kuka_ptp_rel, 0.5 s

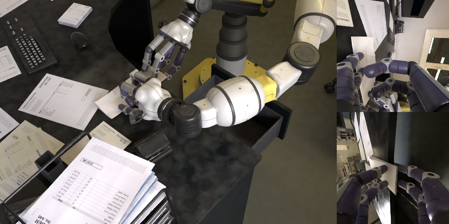R joints 140 5 -128 138 -110 83 152, 604 -185 733, 75 -33 -57, -53 23 -82, 32, tips 29 -28 235, 29 30 234, -29 30 234, -29 -29 234. L joints 89 5 -81 47 -21 73 -83, 792 -227 853, -39 -90 -18, -6 -17 98, 44, tips 29 -41 152, 29 -110 237, -29 -111 236, -29 -34 156. Torso joints 320. Camera 1645 353 1938, -56 -26 -78, -36 93 -6

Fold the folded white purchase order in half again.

R: GRIP(15.9)
R: SET_thumb({thumb_x 0.0, thumb_y 7.8, thumb_z 0.0})
R: SET_index({index_x 0.0, index_y -5.7, index_z 0.0})
R: SET_middle({middle_x 0.0, middle_y -5.7, middle_z 0.0})
R: SET_ring({ring_x 0.0, ring_y 6.8, ring_z 0.0})
L: GRIP(51.1)
